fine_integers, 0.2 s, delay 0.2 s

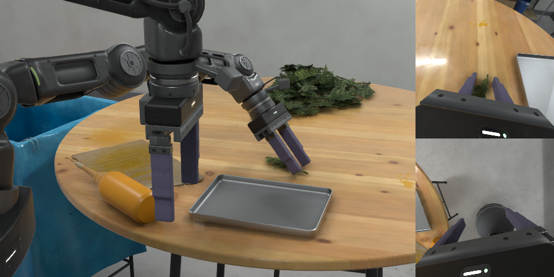R 460 47 993, 0 0 -100, 0 -100 0, 110. L 550 703 769, 62 -18 -77, -27 -96 0, 44. Camera 719 -776 1402, -24 90 -36, 97 25 -2
46020,4733,99256,31393,-14,-11,11000,55005,70341,76924,28390,-3968,10288,4392

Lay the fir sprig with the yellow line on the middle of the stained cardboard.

46002,4713,99262,31403,-16,-1,11000,55238,70281,76631,28399,-3967,10282,3991
